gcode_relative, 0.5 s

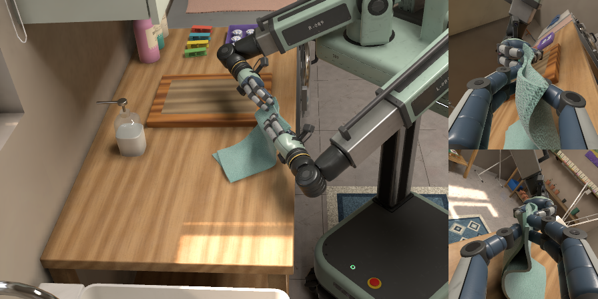R 429 -204 131, 20 96 -18, 73 -2 69, 4, tips 0 -9 144, 12 12 147, -12 12 146. L 464 -145 122, -39 -92 5, -68 24 -69, 3, tips 0 13 147, 12 -7 148, -12 -8 147. Camera 1302 800 1051, -45 -64 -62, -77 63 -9

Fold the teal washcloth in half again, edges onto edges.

T1 G91 G1 X14.9 Y-7.4 Z14.6 A10.1 B16.2 C-1.9 S0.0
T2 G91 G1 X11.7 Y-6.2 Z13.1 A8.6 B15.4 C-0.1 S0.0
